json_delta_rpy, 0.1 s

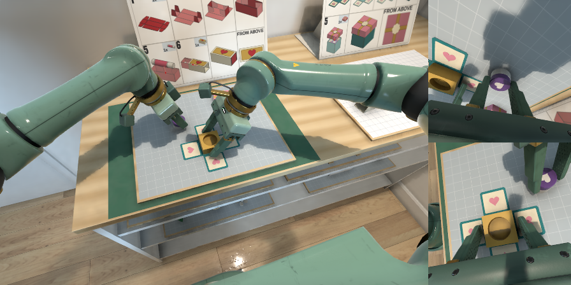R 458 -111 25, 1 50 -87, 100 -3 0, 67. L 551 -48 34, 10 -36 -93, 96 28 0, 35. Base. Camera 155 -22 464, 55 -18 -82, -31 -95 0

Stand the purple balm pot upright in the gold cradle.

{"right": {"position": {"x": 0.6, "y": -1.8, "z": 2.0}, "rotation": {"roll": 0.4, "pitch": -0.1, "yaw": 0.5}}, "left": {"grip": 0.26}}
